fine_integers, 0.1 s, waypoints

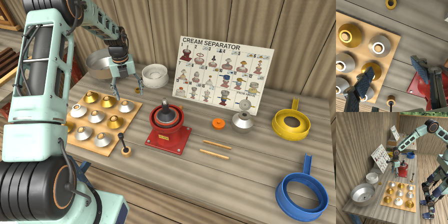R 608 98 126, -1 -1 -100, 45 -90 0, 94. Base. Camera -82 -286 815, 65 20 -73, 22 -97 -7
60756,9775,12627,30539,7175,-120,9402,0,0,0

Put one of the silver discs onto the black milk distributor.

62846,13092,9983,30537,7286,51,9402,1,0,0
